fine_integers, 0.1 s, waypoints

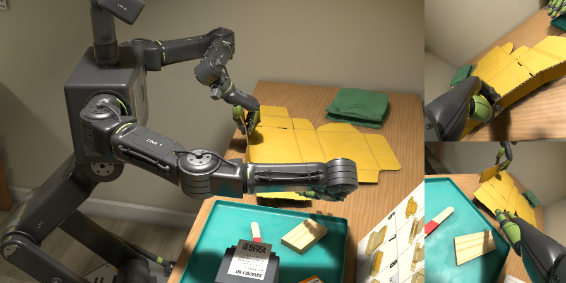R 570 -331 904, 0 0 -100, -4 100 0, 29, tips 55 104 74, 27 143 97, 4 153 102, -18 145 97, -40 123 85. L 409 67 928, 6 1 -100, -100 -5 -6, 0, tips 17 -37 124, 26 -49 125, 5 -50 125, -12 -50 121, -27 -49 109. Base. Camera 368 -1376 1732, -4 86 -50, 100 4 -2
56953,-33137,90363,696,-31401,-46,2943,5512,10379,7433,2659,14314,9660,409,15331,10192,-1790,14493,9745,-4012,12272,8467,40880,6710,92788,-22374,21382,-579,0,1728,-3673,12406,2580,-4888,12505,489,-4983,12450,-1241,-4973,12134,-2682,-4920,10948,0,0,0

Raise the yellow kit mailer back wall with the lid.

56943,-33149,90342,606,-31392,81,3010,5509,10383,7431,2678,14312,9712,411,15346,10174,-1772,14462,9759,-4007,12275,8462,41414,6726,94590,-22857,21845,323,0,1838,-6185,11301,1932,-3479,11799,408,-4455,12212,-1206,-4749,12027,-2671,-4893,10939,-28,-33,-1
